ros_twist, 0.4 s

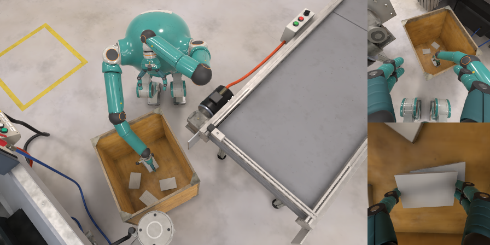R 592 -103 71, 0 -1 -100, -85 -53 0, 104, tips 0 -64 146, 12 57 147, -12 57 147. L 397 0 742, 61 0 -79, 0 -100 0, 100, tips 0 59 145, 12 -57 147, -12 -58 147. Camera 1094 176 1861, -41 -2 -91, 1 100 -3

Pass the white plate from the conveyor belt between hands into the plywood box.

right_twist: {linear: {x: 0.000, y: -0.001, z: 0.011}, angular: {x: 0.00, y: 0.00, z: 0.00}}
right_gripper: {position: 0.089}
right_thumb: {thumb_x: 0.000, thumb_y: -0.013, thumb_z: 0.001}
right_index: {index_x: 0.000, index_y: 0.008, index_z: 0.001}
right_middle: {middle_x: 0.000, middle_y: 0.006, middle_z: 0.001}
left_twist: {linear: {x: 0.000, y: 0.000, z: 0.000}, angular: {x: 0.00, y: 0.00, z: 0.00}}
left_gripper: {position: 0.100}
left_thumb: {thumb_x: 0.000, thumb_y: 0.000, thumb_z: 0.000}
left_index: {index_x: 0.000, index_y: 0.000, index_z: 0.000}
left_middle: {middle_x: 0.000, middle_y: 0.000, middle_z: 0.000}
